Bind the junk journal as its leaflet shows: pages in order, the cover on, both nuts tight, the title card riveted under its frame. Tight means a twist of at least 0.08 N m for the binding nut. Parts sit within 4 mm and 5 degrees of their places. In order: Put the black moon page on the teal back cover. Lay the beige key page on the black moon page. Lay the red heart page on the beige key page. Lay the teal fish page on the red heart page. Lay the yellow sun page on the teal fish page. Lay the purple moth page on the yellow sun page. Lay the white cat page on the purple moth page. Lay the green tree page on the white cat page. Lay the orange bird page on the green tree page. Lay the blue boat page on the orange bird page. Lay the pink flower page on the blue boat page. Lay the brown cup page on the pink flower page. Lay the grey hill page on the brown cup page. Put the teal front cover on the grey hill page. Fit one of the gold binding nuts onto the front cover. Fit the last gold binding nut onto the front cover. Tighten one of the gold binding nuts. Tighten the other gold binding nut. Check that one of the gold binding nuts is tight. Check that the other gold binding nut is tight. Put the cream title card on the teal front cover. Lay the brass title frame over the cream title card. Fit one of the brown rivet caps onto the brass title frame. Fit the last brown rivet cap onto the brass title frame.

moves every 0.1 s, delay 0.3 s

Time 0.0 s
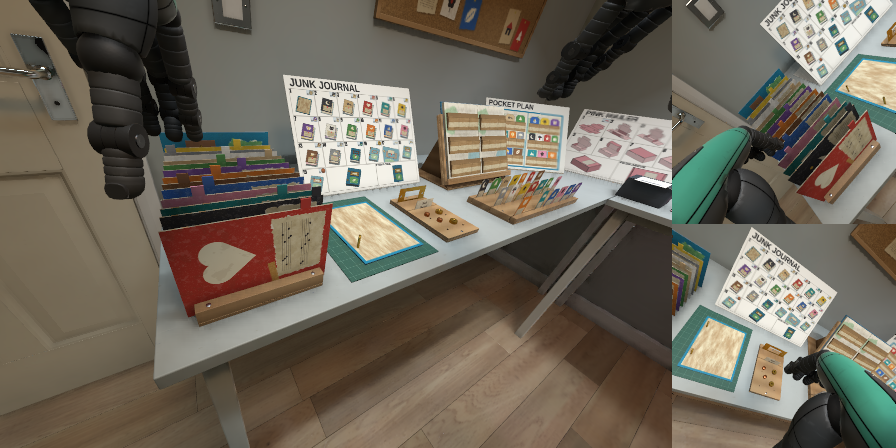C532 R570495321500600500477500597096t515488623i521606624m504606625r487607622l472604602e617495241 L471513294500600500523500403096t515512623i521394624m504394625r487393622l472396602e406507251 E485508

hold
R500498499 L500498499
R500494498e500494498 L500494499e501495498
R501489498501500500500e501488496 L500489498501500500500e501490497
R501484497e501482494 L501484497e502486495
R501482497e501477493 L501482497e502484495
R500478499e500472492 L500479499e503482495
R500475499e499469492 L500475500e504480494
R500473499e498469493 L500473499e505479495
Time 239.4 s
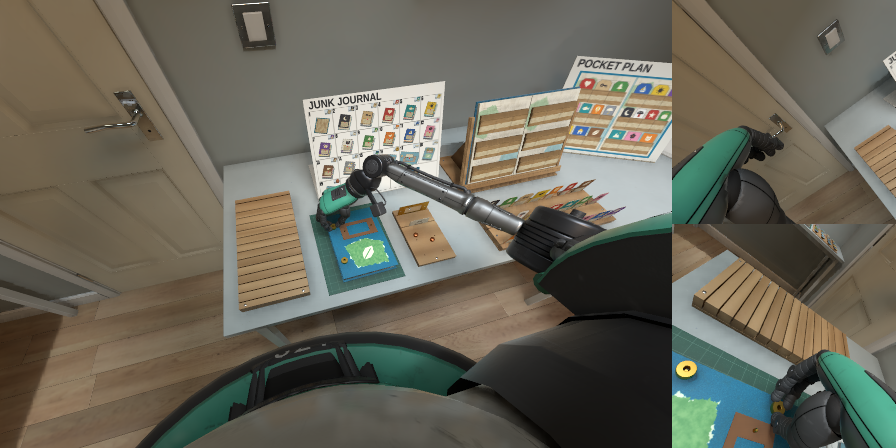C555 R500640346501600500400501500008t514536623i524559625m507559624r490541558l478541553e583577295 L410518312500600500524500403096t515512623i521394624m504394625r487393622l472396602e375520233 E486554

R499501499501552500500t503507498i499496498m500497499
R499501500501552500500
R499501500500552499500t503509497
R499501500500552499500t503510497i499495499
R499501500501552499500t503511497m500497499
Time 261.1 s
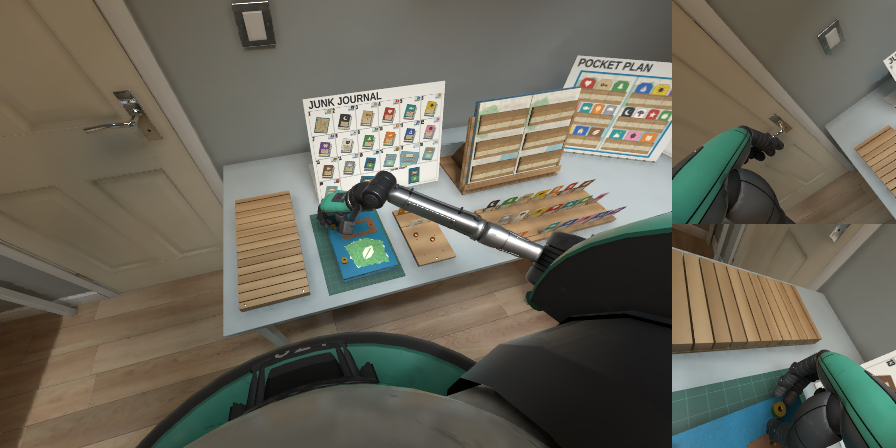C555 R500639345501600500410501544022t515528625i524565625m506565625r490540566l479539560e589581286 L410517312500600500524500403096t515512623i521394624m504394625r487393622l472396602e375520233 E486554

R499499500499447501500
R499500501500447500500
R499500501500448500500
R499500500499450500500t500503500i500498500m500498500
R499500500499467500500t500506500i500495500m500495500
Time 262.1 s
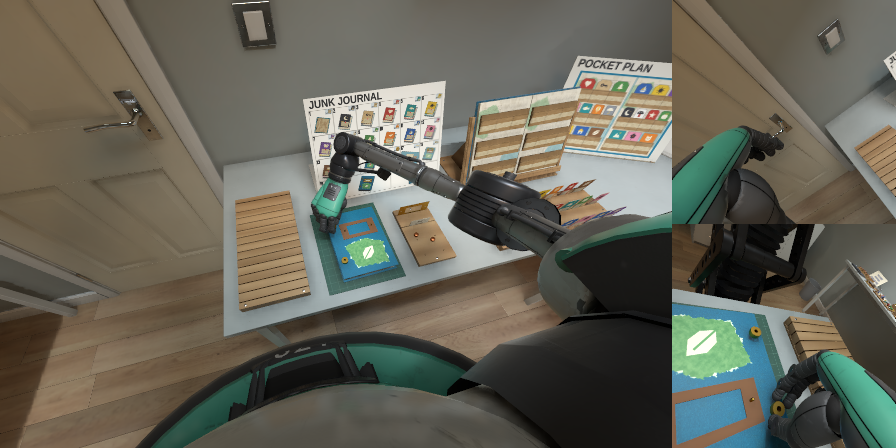C555 R500640345500600500452500412013t515533625i524561625m506561625r490540566l479539560e560571308 L410517312500600500524500403096t515512623i521394624m504394625r487393622l472396602e375520233 E486554

R500500500499503500500t501514495i499495498m500493497r500500497l501500497
R500500500500519500500r500500497l501501497
R500501499500539500500t501510497i500497499m500495498
R501501499500549500500t501511496i499496499r500500497l500500498
R501501499500552500500t501514496i499495499m499494498r500501497l500500498e546509475
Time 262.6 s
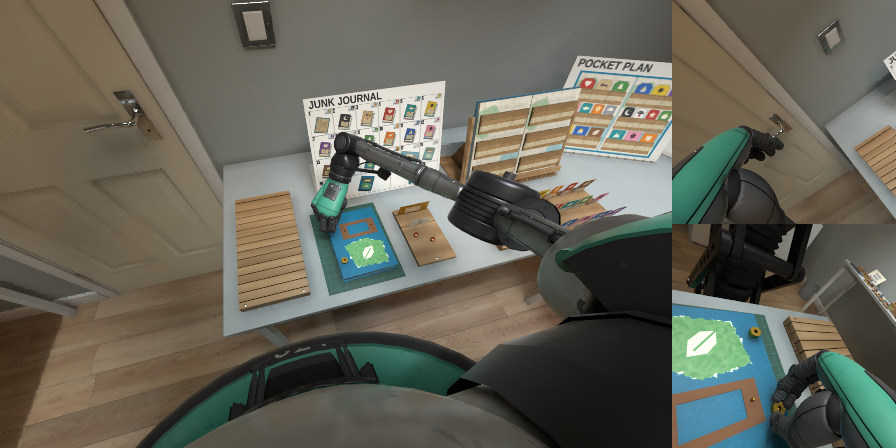C555 R500640345500600500447500415008t515536623i523559624m506559624r490540562l479539556e560571308 L410517312500600500524500403096t515512623i521394624m504394625r487393622l472396602e375520233 E486554

R500501499500552500500t502515495i499494498m499493497l500500498
R500501499500552501500t502514495i499494498r500501498l500501498
R500502499501551501500t502512496m500494498e528507474
R500502499501550500500t502510497i499496499m500495498r499501499l500501499e516515471
R499502499500549500500t502509497m500496498l500501499
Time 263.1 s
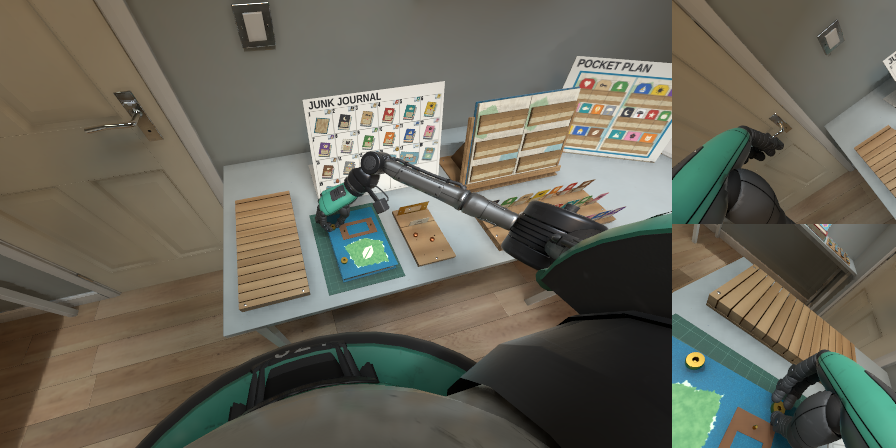C555 R500640345501600500401501489007t515537624i524559624m506559624r490540558l479540553e581577297 L410518312500600500524500403096t515512623i521394624m504394625r487393622l472396602e375520233 E486554

R499502500500549500500t502508497i499497499r500502499
R499501500501550500500
R500501500501552500500t505509497
R500502501501552499500t507511497m500494498
R500502500500552499500t506508498m500496499
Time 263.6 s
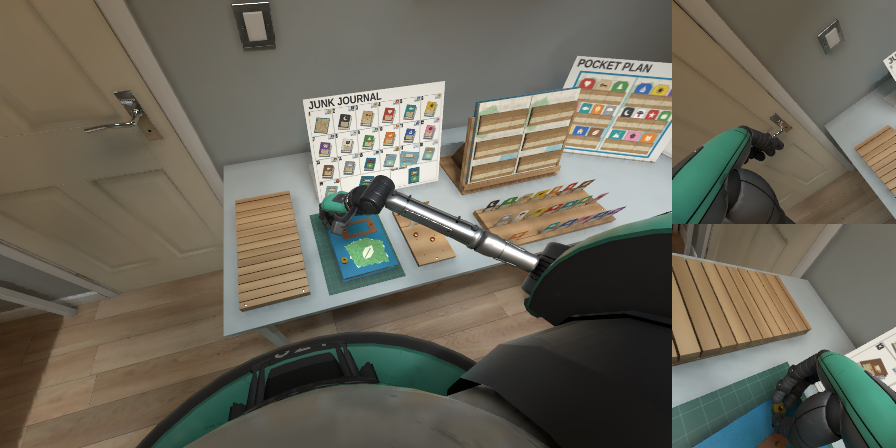C555 R500640345500600499430501572008t512536623i524558624m506560624r490542556l478541551e588584283 L410517312500600500524500403096t515512623i521394624m504394625r487393622l472396602e375520233 E486554

R500502500500553499500r499500501l500500501
R499503501500553499500t504502500i499500500m500498499r499500502l500500502e445513494
R499504501500552498500t502502500i500501501m500499500r500499503l501499503
R499504501500551498500t502503500i500500501l501500501e444500505
R500503500500537498500t502502500i500501501r500500502l501500501
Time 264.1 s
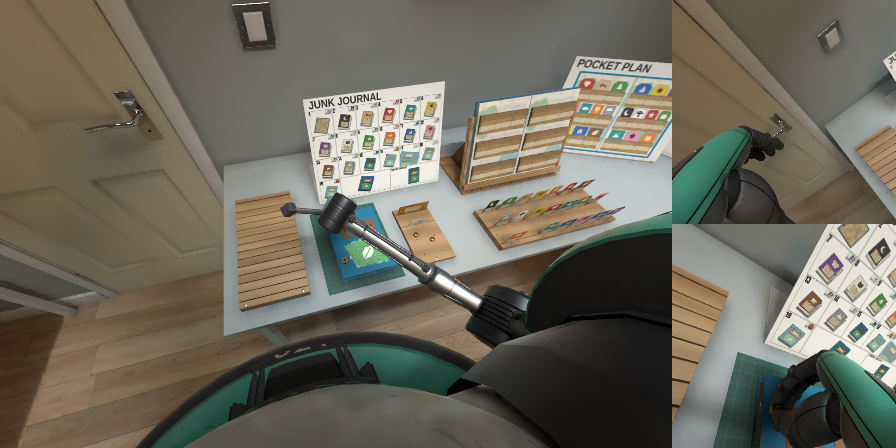C555 R500639345498600500519501598004t514539623i523557624m506558624r490543557l478541551e568598271 L410517312500600500524500403096t515512623i521394624m504394625r487393622l472396602e375520234 E486554

R500503500499517499500t502496501i500504501m501503501r500500502l501499504
R501500500499504499500t502490502i501507501m501506501l500499503
R501496500t502489501i501507500r500497504l500500503
R503490494500496499500t502491501i500504500m500504500r500498504l500500502
R505486485500490500500t501497500
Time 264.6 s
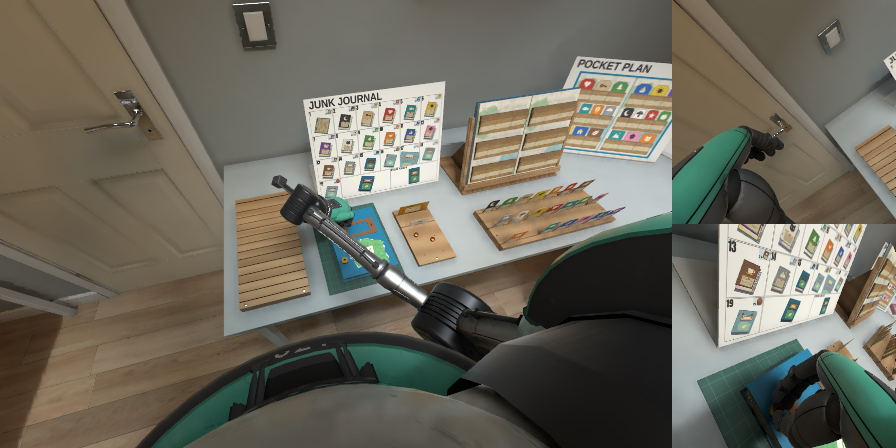C555 R500639345499600500573500569008t513538623i523560625m506560625r490542561l479540556e547599272 L410518312500600500524500403096t515512623i521394624m504394625r487393622l472396602e375520233 E486554

R506489477500486500500r500500502l500500501
R507493473500484500500r500501502l500499501
R508497472500483500500
R508498472500484500500
R508499473500484500500l500500501e533499487
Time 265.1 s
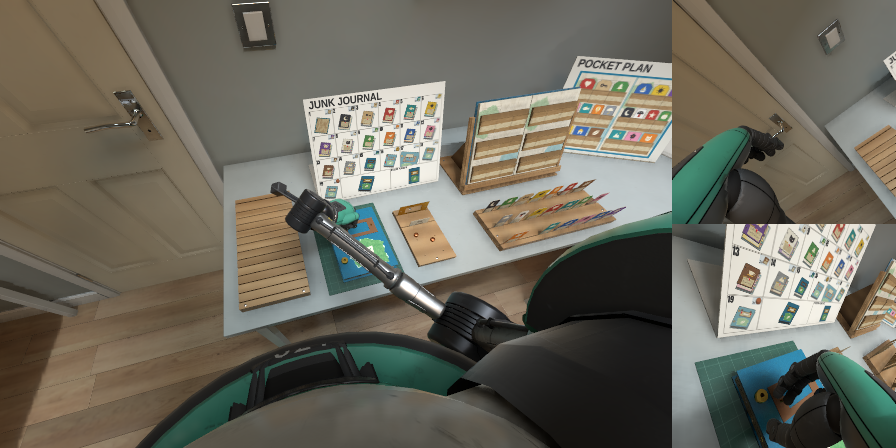C555 R502634338500600500561500579022t515528624i523565625m506566625r490540565l478540558e553600269 L410518312500600500524500403096t515512623i521394624m504394625r487393622l472396602e375520233 E486554

R508501473499484500500e533496488
R507503476499485500500e529495489
R505502480500488500500
R504502488500478500500
R502501496500461500500
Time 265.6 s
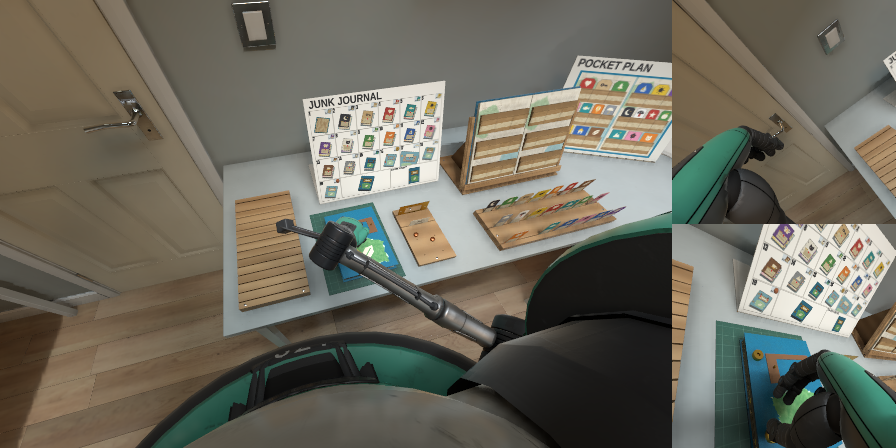C555 R506634323500600500534500594022t515528624i523565625m506566625r490540567l478539560e570600260 L410517312500600500524500403096t515512623i521394624m504394625r487393622l472396602e375520233 E486554

R501500499499450500500e554468519
R501499500499447500500
R501499501500447501500
R501499501500448501500
R501499501499449501500
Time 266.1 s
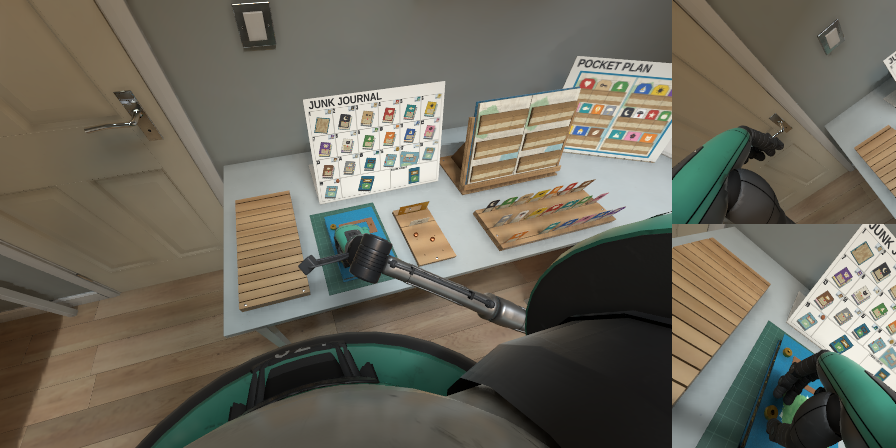C555 R507635318501600500472500596022t515528624i523565625m506566625r490541567l478539560e591592261 L410517312500600500524500403096t515512623i521394624m504394625r487393622l472396602e375520233 E486554

R500499502499451501500
R500499503499452501500e503471535
R501499503499451501500e495474538
R501498504499450501500
R500498504499449501500
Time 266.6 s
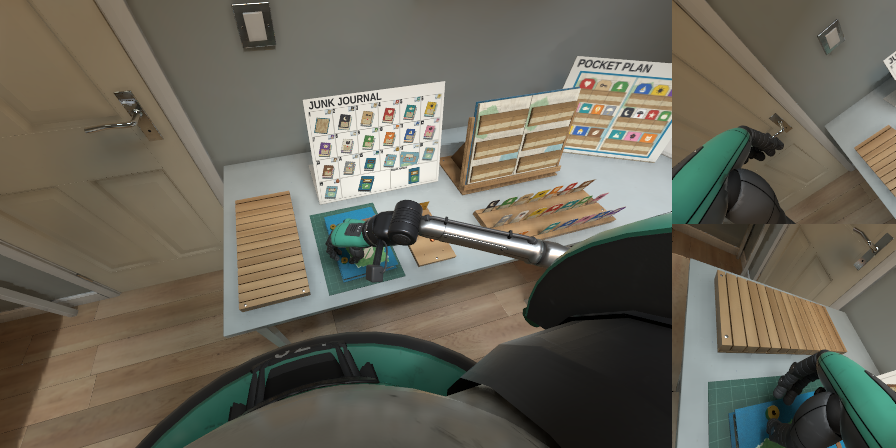C555 R507635318502600500406501533022t515528624i523565625m506566625r490541567l478539560e606572277 L410518312500600500524500403096t515512623i521394624m504394625r487393622l472396602e375520233 E486554

R498499502499447501500
R498499501499447501500
R498499501499447500500e460504528
R499499501499447500500
R499499502500447500500
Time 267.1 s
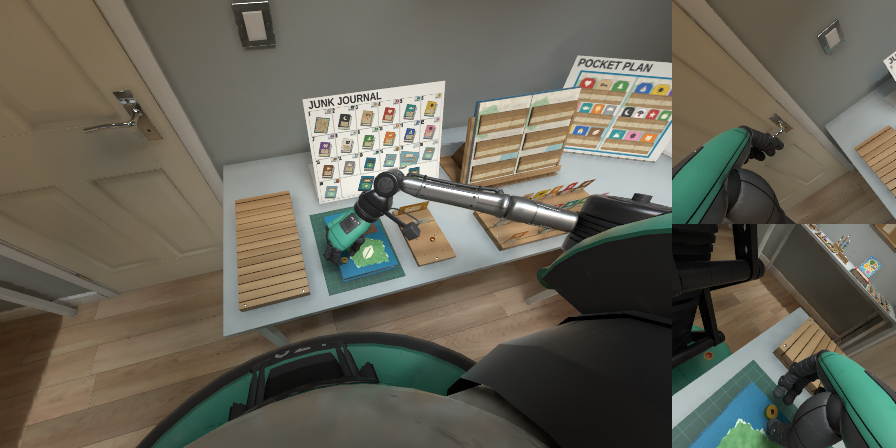C555 R507635319500600501418501443022t515528624i523565625m506566625r490541567l478539560e597568293 L410517312500600500524500403096t515512623i521394624m504394625r487393622l472396602e375520233 E486554

R499499501500447499500
R499499501500447499500
R498498500500447499500e463492516
R498498500500457499500e472487515
R499498501500477499500
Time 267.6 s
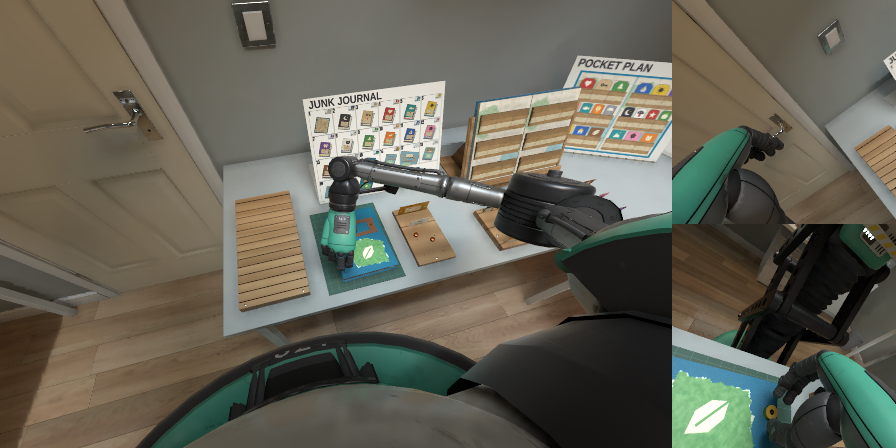C555 R507635319499600500501500400022t515528624i523565625m506566625r490541567l478539560e576569305 L410517312500600500524500403096t515512623i521394624m504394625r487393622l472396602e375520233 E486554

Re494493505
hold
hold
hold
hold
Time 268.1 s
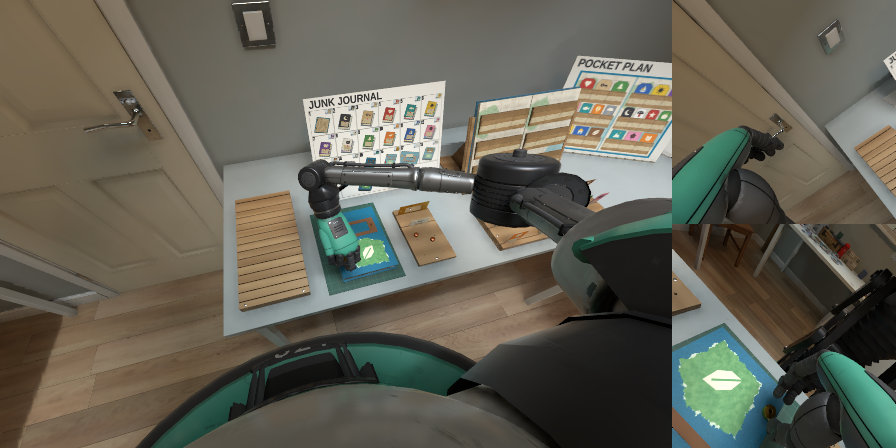C555 R507635319500600500548500413022t515528624i523565625m506566625r490541567l478539560e565565311 L410517312500600500524500403096t515512623i521394624m504394625r487393622l472396602e375520233 E486554

R500507501
R500513501
R500512501
R500508501
R500504500
hold
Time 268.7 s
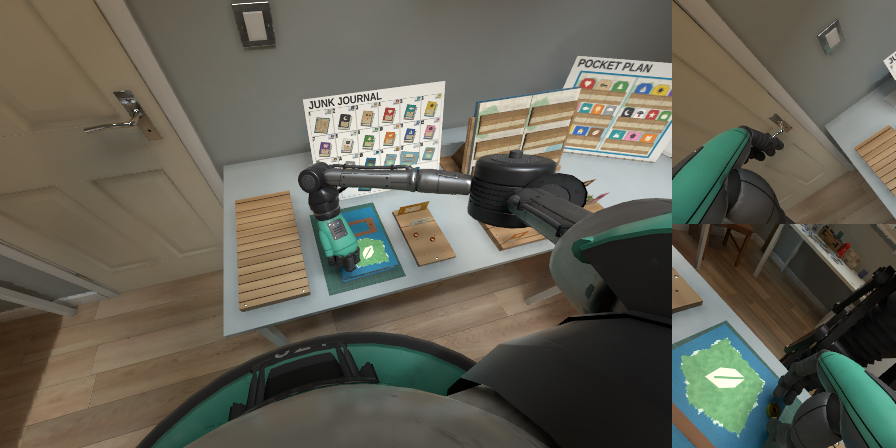C555 R507637319500600500548500412022t515528624i523565625m506566625r490541567l478539560e564565311 L410517312500600500524500403096t515512623i521394624m504394625r487393622l472396602e375520233 E486554

hold
Rt500505500i500496500m500495500
hold
Rt500505500i500495500m500495500
Rt500502499i500499499m500499499r500500499
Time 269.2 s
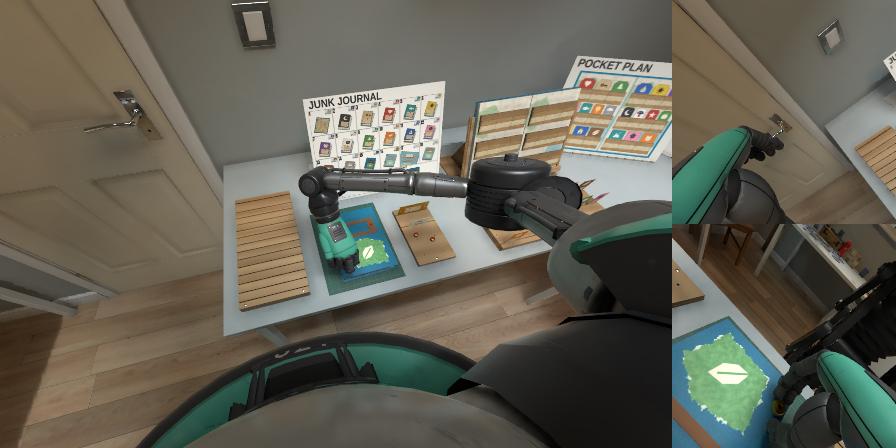C555 R507640319500600500548500412022t515528624i523565625m506565625r490541567l478539560e563566311 L410517312500600500524500403096t515512623i521394624m504394625r487393622l472396602e375520233 E486554

Rt501509497i499495498m500496497r500500497l501500498
Rt501515494i499493497m499493496
R500500500500511500500t502519493i498490497m499491496r500500497l501500497
R500499500500531500500t503522490i498487495m499489495r500500497
R501500500500546500500t503522490m500489495r500500497l501500498
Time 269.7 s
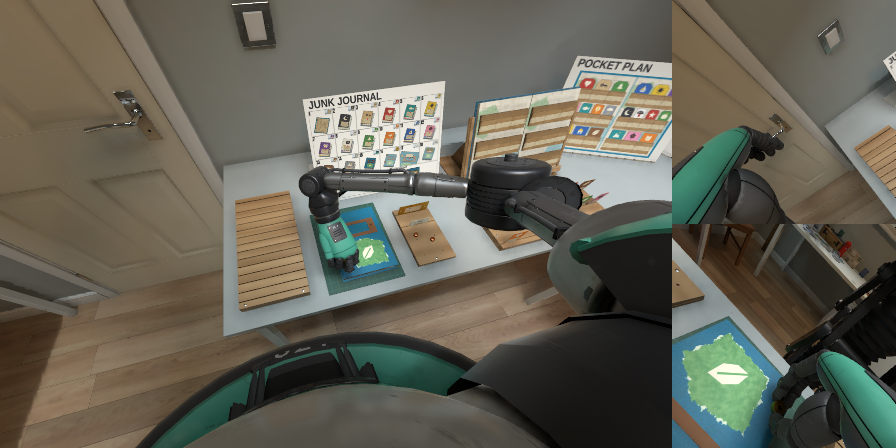C555 R507640319500600500548500412011t515535623i523562625m506560624r490541565l479539559e564566311 L410517312500600500524500403096t515512623i521394624m504394625r487393622l472396602e375520233 E486554

R501500500500551500500t503522490i498486495r500500497l500500498e535503488
R502500499500551500500t503521492i497485495m500493497r500500497l500500498
R502501498500551500500t504519493m500494498l500500498
R503503498500551500500t504513495i498489496m500495498r500501497l500501498
R503504498500551500500t503511496i499491497m500497499l500501498
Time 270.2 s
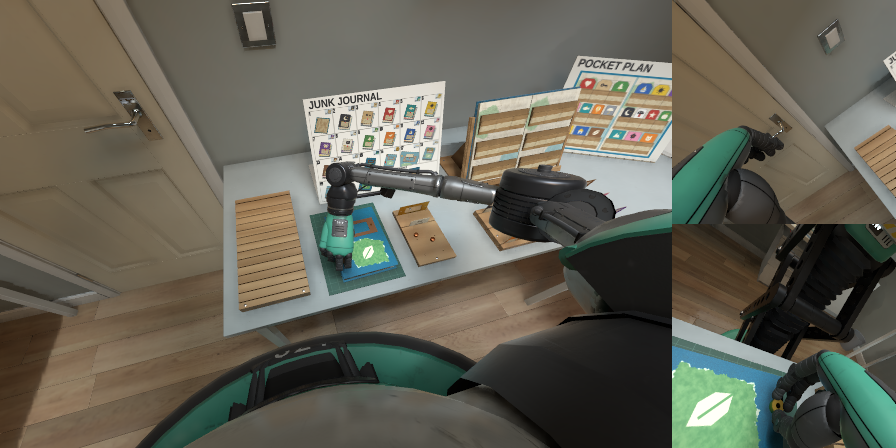C555 R506639319500600500473500404000t514543620i524561625m506554622r490540560l479539555e578568305 L410518312500600500524500403096t515512623i521394624m504394625r487393622l472396602e375520233 E486554

R503504498500551500500t503507498i499493498m500499500l500501498e539492477
R502504498500551500500t503504499i499495499m500501500r499501499
R502504497500550500500t503501500i499496499m500502501l500501499
R501504496500548501500t502499501i500497499m500502501r500501499e522502473
R500504496500546501500t502497501i500498499m500503501e515518464
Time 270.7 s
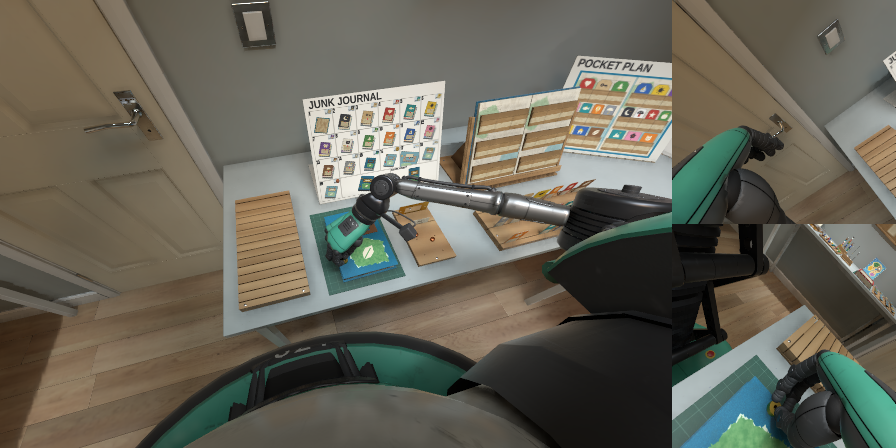C555 R507639320501600501410501457000t513543621i524559625m506553623r490541557l478541552e595566296 L410517312500600500524500403096t515512623i521394624m504394625r487393622l472396602e375520233 E486554

R500505496500546500500t503497501i500499500r500501500l501500501e507527460
R500505497500547500500r500500501e500529463
R500505497500549500500t504500501i499499500m500499500e491533464
R499505497500551500500t504502500i499497499m500498499
R499505498501552500500r500501499l500500499
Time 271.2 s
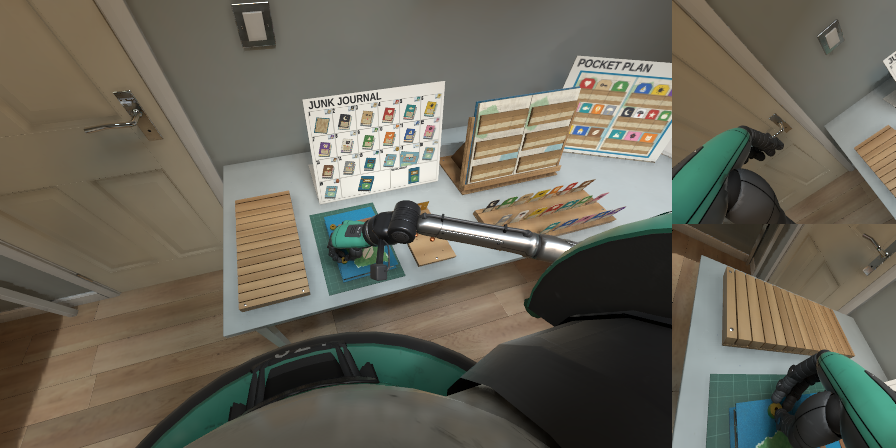C555 R507639319500600500410500543002t512541621i524558625m506557624r490542556l478542552e605570280 L410518312500600500524500403096t515512623i521394624m504394625r487393622l472396602e375520233 E486554

R498505498501552499500
R498505498500552499500i500498499m500498500e451539472
R498505499500551499500e445533478
R498504499500551499500e441527482
R498504500500552499500e438521487
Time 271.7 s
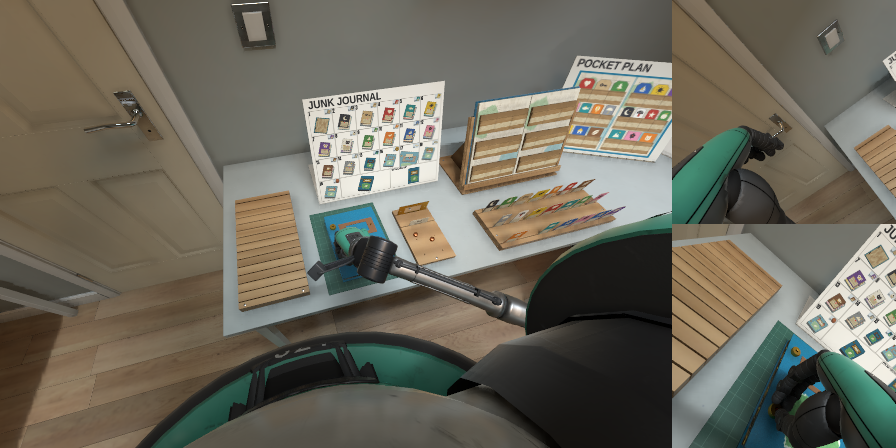C555 R507639319499600500481500598001t511541621i523558625m506557624r490543556l478542551e594590262 L410517312500600500524500403096t515512623i521394624m504394625r487393622l472396602e374520234 E486554

R497504500500552499500e437514492
R497504500499546499500t505501500i500499500m500499499
R498504500499528499500t504497501i500502500m500501499r499499502l500499501
R498504500500505499500t504491503i500505501m500505501r499500504l501498506
R498503501500478500500t504487503i500507501m500507501r500498509l501498507
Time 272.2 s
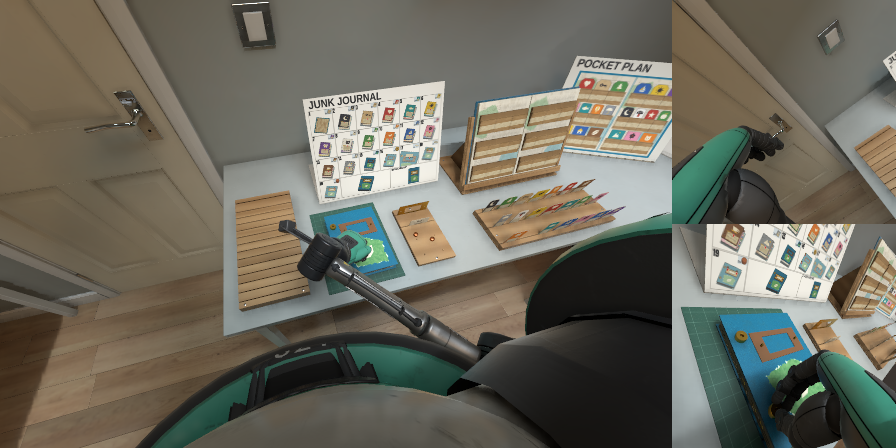C555 R507639319499600501569500573001t511541621i523557624m506557624r490543556l478541551e564602254 L410517312500600500524500403096t515512623i521394624m504394625r487393622l472396602e375520234 E486554

R499503500500458500500t504486503l500499506
R500503499500450499500t504485503r500498503e559489508
R501500499500448500500t502492502r500500501
R500498500500447500500t500499500m500501500r500500501
R500498499500448500500t499502500
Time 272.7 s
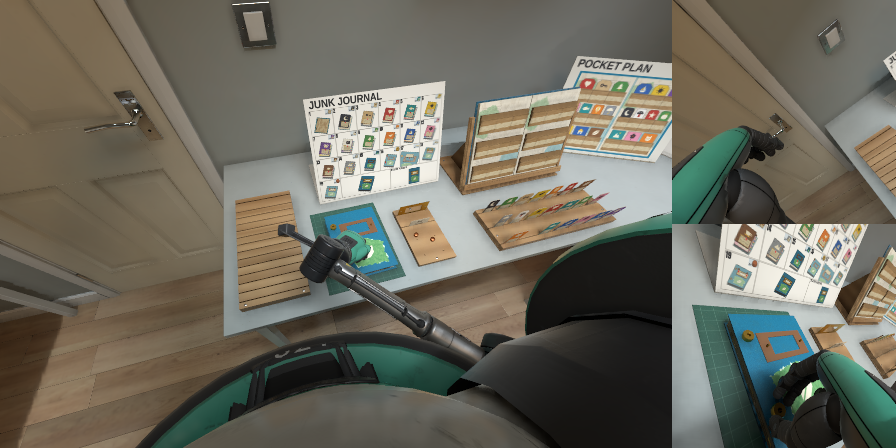C555 R507639319500600500549500587020t515530624i523565625m506564625r490541565l479539559e565602253 L410518312500600500524500403096t515512623i521394624m504394625r487393622l472396602e375520233 E486554

R500499499500448500500t499503500e551464527
R500499500500448501500
R500499500499448501500t500501500
R500499500499448501500
R501500500500450501500
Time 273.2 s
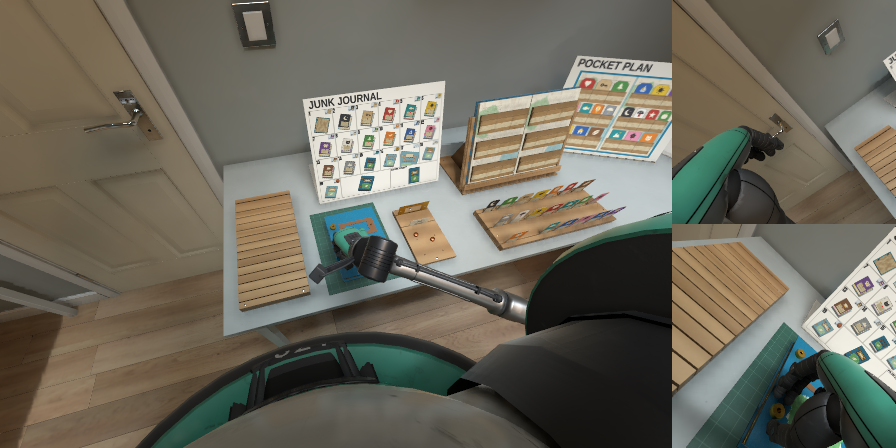C555 R507639319501600500457500590023t515528625i523565625m506565625r490540566l478539559e594589263 L410517312500600500524500403096t515512623i521394624m504394625r487393622l472396602e375520233 E486554

R501499501500452501500
R501499501500451501500e496473537
R501499502500449501500e487479537
R501499503500448500500
R499499501499448500500
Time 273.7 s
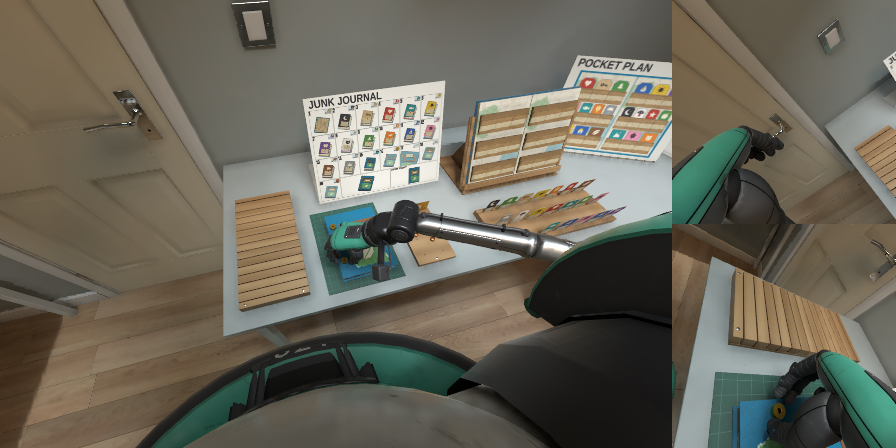C555 R507639318501600500401501512022t515528625i523565625m506566625r490540566l478539559e604568285 L410517312500600500524500403096t515512623i521394624m504394625r487393622l472396602e375520233 E486554

R499500500499448500500
R499499500499447500500
R499499500499447500500
R499500500499448500500e458500524
R499501500500448500500
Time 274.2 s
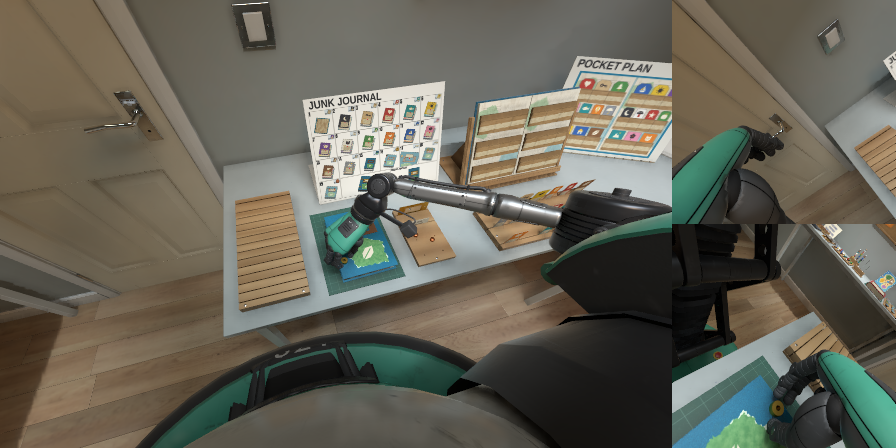C555 R507639319500600501425501433022t515528625i523565625m506566625r490540566l478539559e593568296 L410518312500600500524500403096t515512623i521394624m504394625r487393622l472396602e375520233 E486554

R499501500500447499500
R499501499500447499500
R499501500500450499500t500503500i500498500m500498500
R499500500500467499500t500506500i500495500m500495500
R500499500500486499500
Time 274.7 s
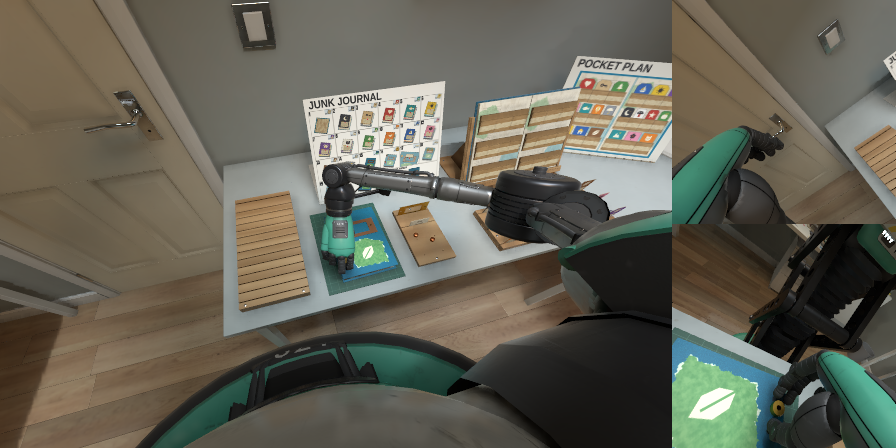C555 R507640319499600500521500402022t515528625i523565625m506566625r490540566l478539559e569568308 L410518312500600500524500403096t515512623i521394624m504394625r487393622l472396602e375520233 E486554

Rt500501500i500499500m500499500
Rt500505498i500498499m500499499r500500499
Rt501509496i499496498m500497498r500500497l501500497
Rt501511496i499495498m500496498
R500500500500502500500t502513496i499493498m500495498r500500497
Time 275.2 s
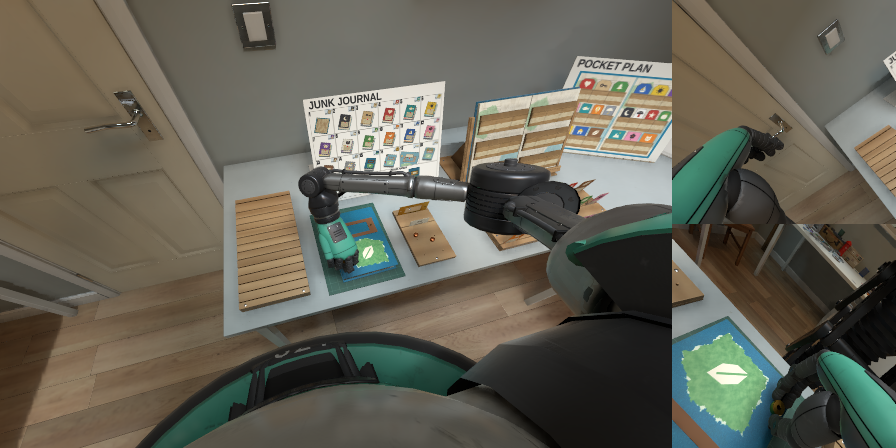C555 R506640319500600500548500412014t515533625i524562626m506562625r490540566l478539559e564568310 L410518312500600500524500403096t515512623i521394624m504394625r487393622l472396602e375520233 E486554

R500500500500519500500t503517494i499491497m499493497r500500497l501501498e510500499
R501500500500539500500i499490497l501501498
R502500500500549500500t503517494r500500497l500500498
R502500499500551500500t504518493i498488496l500500498
R502500499500551501500t504520493i497487496m500495499r500501497l500500498e541501482
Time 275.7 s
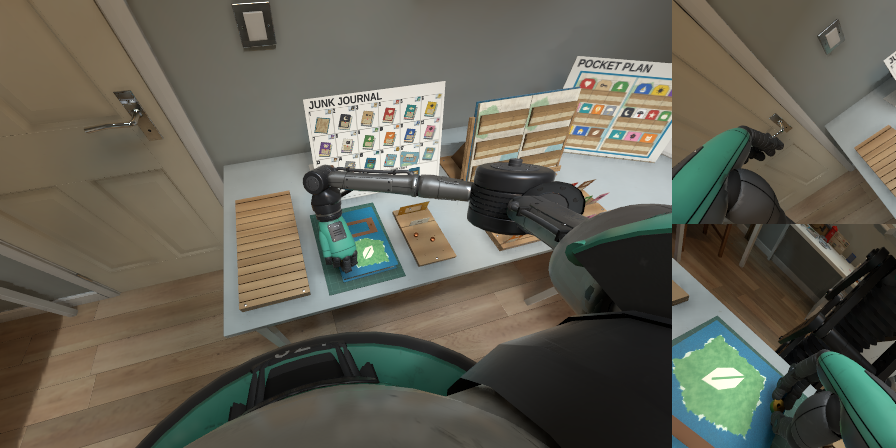C555 R506640319500600500531500405008t514537623i524562625m506558623r490540561l479540555e565567310 L410518312500600500524500403096t515512623i521394624m504394625r487393622l472396602e375520233 E486554

R502500499500552501500t504518493m500496499l500501498
R501500498500552500500t505516494i497489496m501497499r500501498
R501501498500551500500t505512496i498491497m501498499r500501498l500501499
R501501498500551501500t505509497i499492497m501500500l500501499
R500501497500552501500t505508498i499493498m500501501r499501499
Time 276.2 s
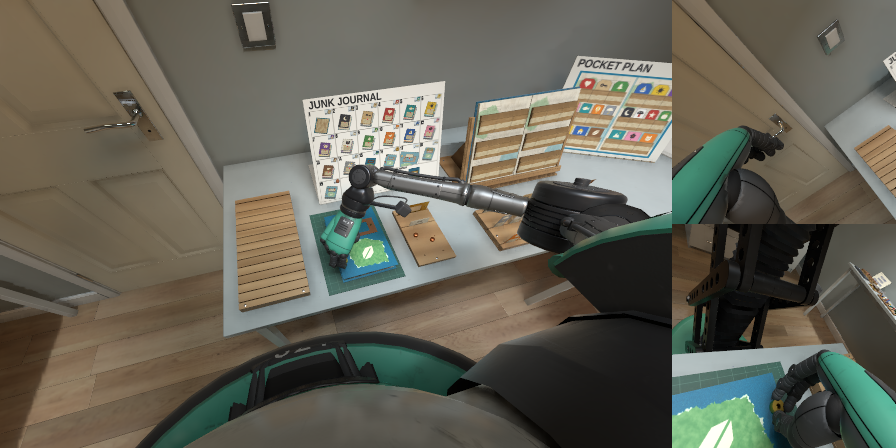C555 R507640320501600500441501420006t513538623i524561625m505556623r490541558l479540552e584569302 L410518312500600500524500403096t515512623i521394624m504394625r487393622l472396602e375520233 E486554

R500501497500551501500t504507498i499494498r499502499
R499501497500549501500t504507498i498493498m500502501e519507471
R498501497500547501500t504506498i498494498r500501500e511523461
R498501497500547500500
R498501497501548500500t505507498
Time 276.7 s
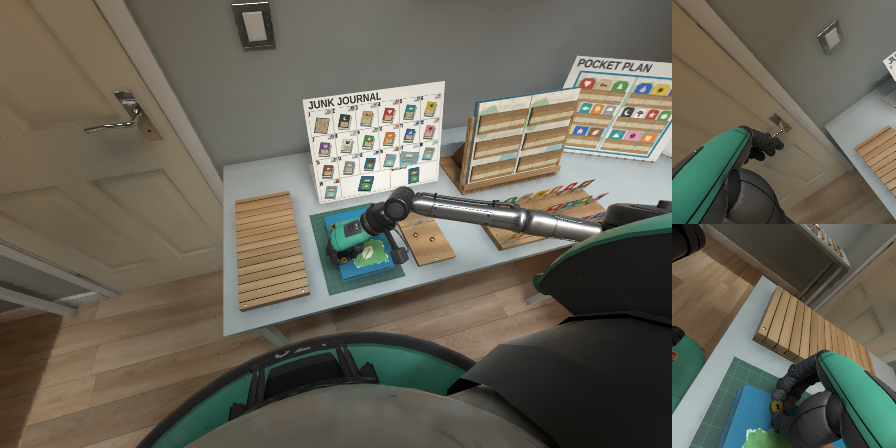C555 R507639319501600500400501501007t514537623i524561625m506557624r490543556l478542551e602566289 L410518312500600500524500403096t515512623i521394624m504394625r487393622l472396602e374520233 E486554

R498501498501550500500t506509497m500500499e484536461
R498501499501552500500t506511497i499494498m500499499
R498501499501552500500t506512496i499493498m500498499
R498501499501552500500t506514495i499492497m500497499
R497501500501552499500t506515495e446535474
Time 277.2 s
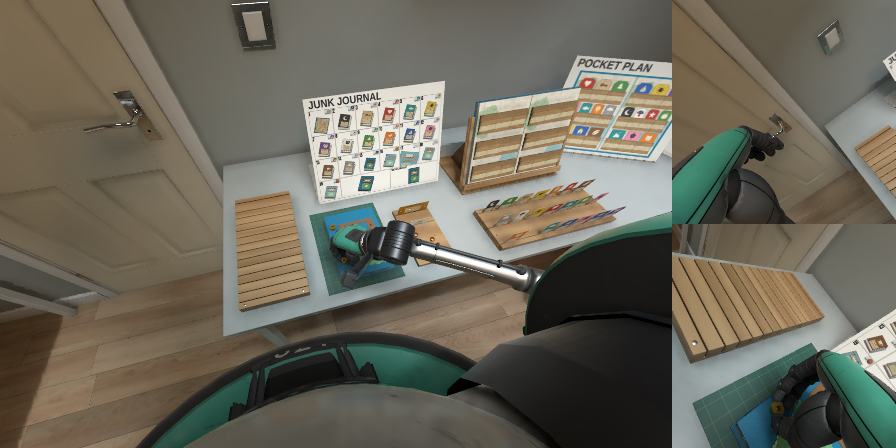C555 R507640319500600499438501578009t513536623i523560625m506558624r490543556l478542551e602580270 L410517312500600500524500403096t515512623i521394624m504394625r487393622l472396602e374520233 E486554

R497501500501552499500
R498501501500552499500
R498501501500552499500t507514495e437516492
R498501502500552499500t507513496
R498501502500539499500t503506499i499496499m500499500
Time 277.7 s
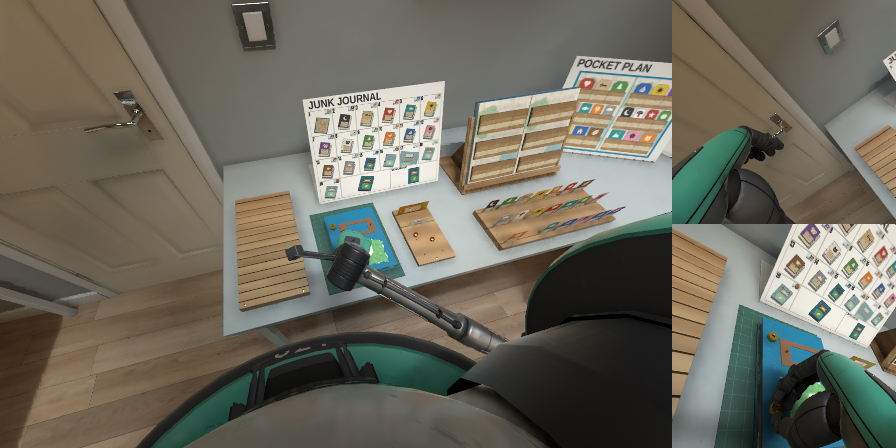C555 R507639319499600500528500596007t513537623i523560625m506557623r490543556l478542551e578599254 L410517312500600500524500403096t515512623i521394624m504394625r487393622l472396602e375520233 E486554

R499501501500518499500t499500500i500501500m500501500
R500501501500491499500t500499500
R500500501500467500500t501498500i500501500m500502500
R500499501500453500500t501498500i500502500m500503500e556493506
R501498500500449500500t501498500i500503500m500503500
